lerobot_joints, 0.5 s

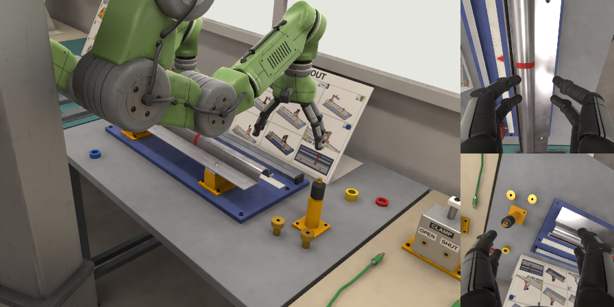R joints 20 -30 85 59 63 -151 -47, 429 -322 234, 0 0 -100, 0 100 0, 126, tips 18 -74 147, 18 74 147, -18 74 147, -18 -74 147. L joints -23 24 12 75 124 143 122, 538 -1 162, 1 0 -100, -90 43 -1, 50, tips 18 32 146, 18 -34 146, -18 -34 146, -18 32 146. Torso joints 843. Base. Camera -483 -514 693, 82 30 -49, 37 -93 5
{"right_j1.pos": 19.8, "right_j2.pos": -30.1, "right_j3.pos": 84.8, "right_j4.pos": 59.3, "right_j5.pos": 62.7, "right_j6.pos": -151.0, "right_j7.pos": -47.1, "right_grip.pos": 100, "right_thumb_x.pos": 18.4, "right_thumb_y.pos": -73.8, "right_thumb_z.pos": 146.7, "right_index_x.pos": 18.4, "right_index_y.pos": 73.6, "right_index_z.pos": 146.7, "right_middle_x.pos": -18.4, "right_middle_y.pos": 73.6, "right_middle_z.pos": 146.7, "right_ring_x.pos": -18.4, "right_ring_y.pos": -73.6, "right_ring_z.pos": 146.7, "left_j1.pos": -23.5, "left_j2.pos": 23.9, "left_j3.pos": 12.1, "left_j4.pos": 74.9, "left_j5.pos": 124.0, "left_j6.pos": 142.7, "left_j7.pos": 121.7, "left_grip.pos": 40, "left_thumb_x.pos": 18.4, "left_thumb_y.pos": 32.1, "left_thumb_z.pos": 146.1, "left_index_x.pos": 18.4, "left_index_y.pos": -34.2, "left_index_z.pos": 146.2, "left_middle_x.pos": -18.4, "left_middle_y.pos": -34.2, "left_middle_z.pos": 146.1, "left_ring_x.pos": -18.4, "left_ring_y.pos": 31.7, "left_ring_z.pos": 146.3, "t1.pos": 842.9, "forward.pos": 0.0, "left.pos": 0.0, "turn_left.pos": 0.0}

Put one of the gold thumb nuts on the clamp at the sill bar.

{"right_j1.pos": 19.7, "right_j2.pos": -29.9, "right_j3.pos": 84.7, "right_j4.pos": 59.2, "right_j5.pos": 62.6, "right_j6.pos": -150.9, "right_j7.pos": -47.1, "right_grip.pos": 100, "right_thumb_x.pos": 18.4, "right_thumb_y.pos": -73.8, "right_thumb_z.pos": 146.7, "right_index_x.pos": 18.4, "right_index_y.pos": 73.6, "right_index_z.pos": 146.7, "right_middle_x.pos": -18.4, "right_middle_y.pos": 73.6, "right_middle_z.pos": 146.7, "right_ring_x.pos": -18.4, "right_ring_y.pos": -73.6, "right_ring_z.pos": 146.7, "left_j1.pos": -25.6, "left_j2.pos": 19.7, "left_j3.pos": 15.9, "left_j4.pos": 77.9, "left_j5.pos": 118.8, "left_j6.pos": 149.5, "left_j7.pos": 117.9, "left_grip.pos": 41, "left_thumb_x.pos": 18.4, "left_thumb_y.pos": 32.9, "left_thumb_z.pos": 146.0, "left_index_x.pos": 18.4, "left_index_y.pos": -34.2, "left_index_z.pos": 146.3, "left_middle_x.pos": -18.4, "left_middle_y.pos": -34.2, "left_middle_z.pos": 146.3, "left_ring_x.pos": -18.4, "left_ring_y.pos": 33.3, "left_ring_z.pos": 146.2, "t1.pos": 842.9, "forward.pos": 0.1, "left.pos": 0.0, "turn_left.pos": 0.0}
